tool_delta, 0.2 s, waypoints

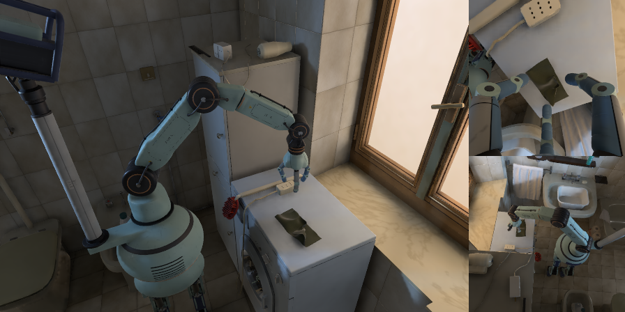R 190 773 929, 0 100 0, 84 0 -55, 68, tips 0 -42 147, 37 21 147, -36 21 147. Camera 940, -4 56 83, 100 6 0

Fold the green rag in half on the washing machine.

R496500509500500484482t500508500i493496500m507496500
